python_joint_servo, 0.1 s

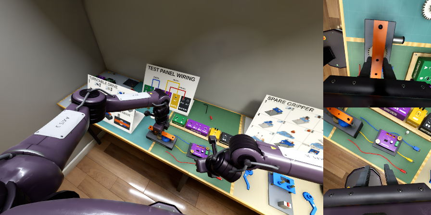R joints 71 51 -100 130 -63 -43 -40, 368 -123 184, 35 12 -93, 32 -95 0, 34. L joints 73 17 -102 62 -68 -6 29, 537 102 91, 0 0 -100, 96 -28 0, 25. Torso joints 874. Base. Camera 134 15 783, 65 14 -75, 20 -98 0
right.servo_j([1.239, 0.897, -1.742, 2.275, -1.102, -0.752, -0.702])
right.gripper.move(0.034)
left.servo_j([1.277, 0.295, -1.775, 1.084, -1.180, -0.113, 0.510])
left.gripper.move(0.025)
torso.move(0.874)
base.move(0.000, 0.000, 0.000)

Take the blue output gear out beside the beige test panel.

right.servo_j([1.235, 0.864, -1.740, 2.244, -1.092, -0.755, -0.715])
left.servo_j([1.290, 0.314, -1.761, 1.119, -1.198, -0.125, 0.540])
left.gripper.move(0.000)
